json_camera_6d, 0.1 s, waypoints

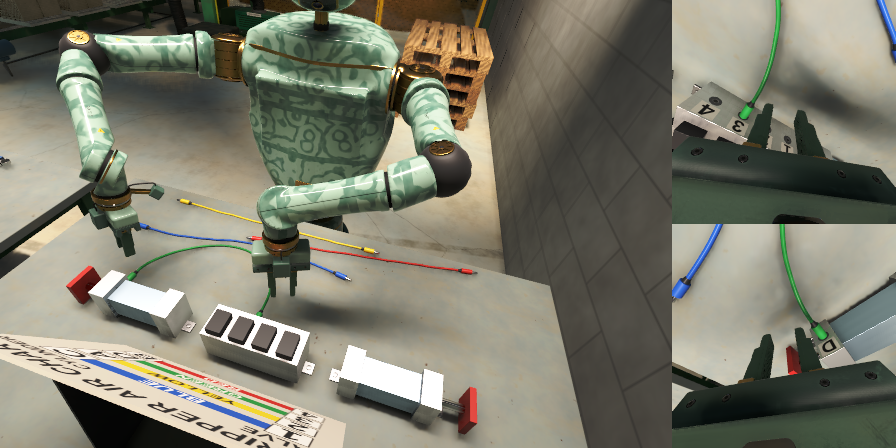R -489 52 770, -17 80 58, 73 50 -47, 30. L -114 141 712, -6 82 57, 99 -3 15, 30. Base. Camera 1532, 7 -73 -68
{"right": {"position": [-0.489, 0.052, 0.770], "rotation": [0.668, -0.342, 0.661, 0.725, 0.499, -0.474], "gripper": 0.030}, "left": {"position": [-0.114, 0.141, 0.712], "rotation": [-0.137, -0.568, 0.811, 0.989, -0.026, 0.148], "gripper": 0.030}, "base": [0.000, 0.000, 0.000]}

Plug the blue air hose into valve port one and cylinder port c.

{"right": {"position": [-0.499, 0.030, 0.793], "rotation": [0.811, -0.219, 0.542, 0.553, 0.588, -0.590], "gripper": 0.030}, "left": {"position": [-0.085, 0.128, 0.731], "rotation": [-0.329, -0.551, 0.767, 0.944, -0.163, 0.288], "gripper": 0.030}, "base": [0.000, 0.000, 0.000]}
